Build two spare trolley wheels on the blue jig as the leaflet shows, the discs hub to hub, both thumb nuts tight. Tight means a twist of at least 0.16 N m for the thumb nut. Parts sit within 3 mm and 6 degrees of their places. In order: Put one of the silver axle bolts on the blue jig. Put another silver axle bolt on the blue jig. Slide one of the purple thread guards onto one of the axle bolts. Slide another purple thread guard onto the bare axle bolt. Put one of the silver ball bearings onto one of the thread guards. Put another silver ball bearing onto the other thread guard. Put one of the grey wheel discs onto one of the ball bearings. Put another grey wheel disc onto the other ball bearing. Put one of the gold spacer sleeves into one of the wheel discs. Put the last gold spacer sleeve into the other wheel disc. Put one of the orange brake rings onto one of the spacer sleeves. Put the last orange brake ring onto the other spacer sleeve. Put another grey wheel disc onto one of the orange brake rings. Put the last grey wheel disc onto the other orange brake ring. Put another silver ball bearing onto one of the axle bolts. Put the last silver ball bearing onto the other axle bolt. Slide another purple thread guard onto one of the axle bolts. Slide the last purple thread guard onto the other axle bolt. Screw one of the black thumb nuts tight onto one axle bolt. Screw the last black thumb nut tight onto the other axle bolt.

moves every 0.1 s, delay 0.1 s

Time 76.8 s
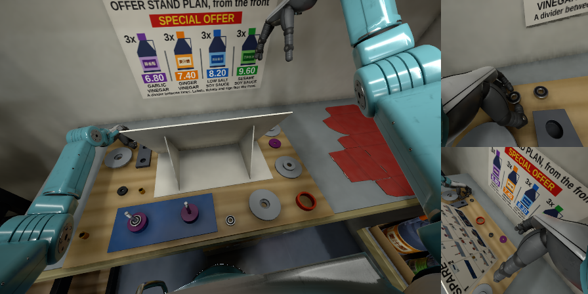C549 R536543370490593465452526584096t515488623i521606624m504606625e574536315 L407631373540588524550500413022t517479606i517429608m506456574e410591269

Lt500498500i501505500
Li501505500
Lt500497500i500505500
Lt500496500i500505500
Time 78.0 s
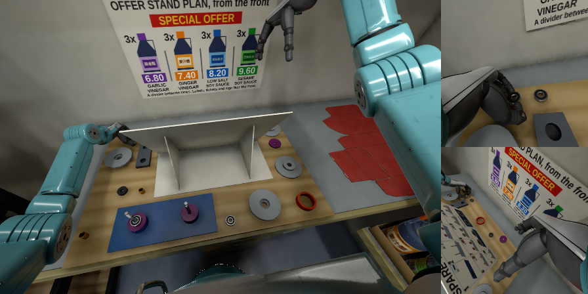C549 R536543370490593465452526584096t515488623i521606624m504606625e574536315 L407628373540588524550500413015t517475606i517434608m506456569e409591269

L500488500
L500492500
hold
hold
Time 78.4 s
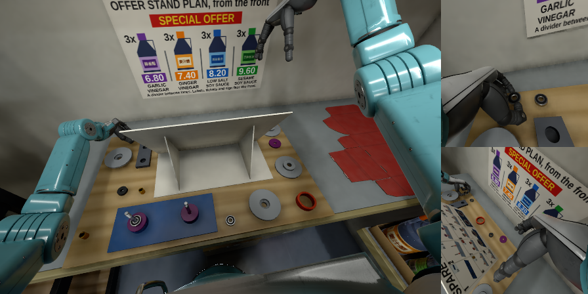C549 R536543370490593465452526584096t515488623i521606624m504606625e574536315 L406624373540588524550501413015t517475607i517434608m506456567e409590269

hold
L504500491500504499500
L507499481500507499500
L511498470500511500500
L514496462500514500500t500498499
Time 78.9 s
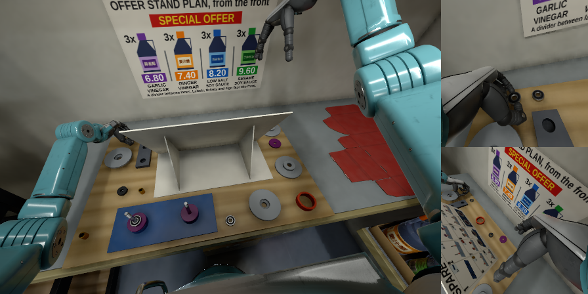C549 R536543370490593465452526584096t515488623i521606624m504606625e574536315 L408624369542588522546500411015t517475607i517434608m506456567e407592265

L517496459500516500500i501504499m500500499
L518495459499517500500t500497498i501504498m500499498
L520494460499517499500i501505498m500500497
L521494461500516499500t500497498i501506497m500499497
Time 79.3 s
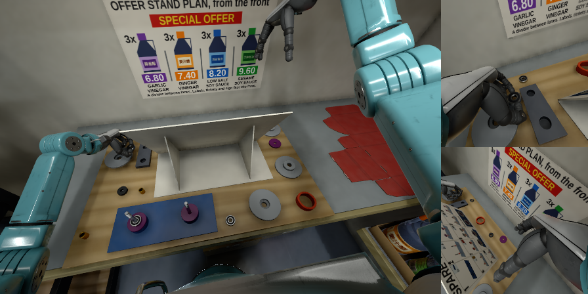C549 R536543370490593465452526584096t515488623i521606624m504606625e574536315 L415622352545589512525501403015t517475607i518434608m506456566e401597253

L522494461500516499500
L523493461499517499500
L524492462499517499500
L526491464500516500500
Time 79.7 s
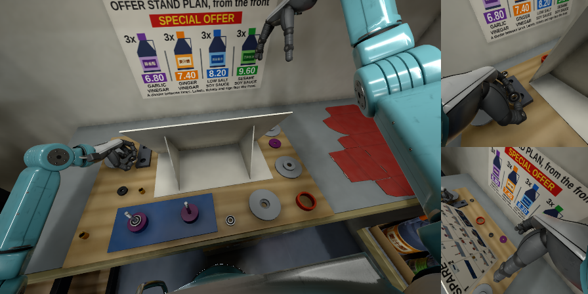C549 R536543370490593465452526584096t515488623i521606624m504606625e574536315 L424619335547588502502501400015t517474606i518434608m506455563e397599242

L527491465500516500500
L528491465499517499500
L529490466499517499500
L530490467500516499500
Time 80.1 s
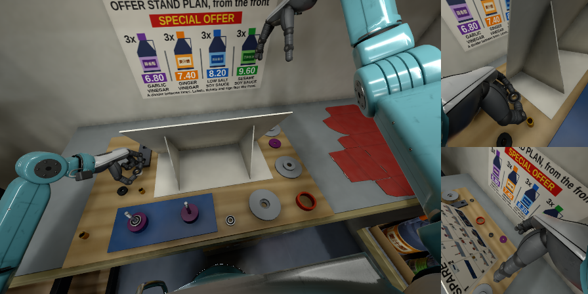C549 R536543370490593465452526584096t515488623i521606624m504606625e574536315 L435615320546589491479501402015t517474606i518434608m506455563e394599235

L531490469500516499500
L533489470499517499500
L534488472499516500500
L536489474500516500500
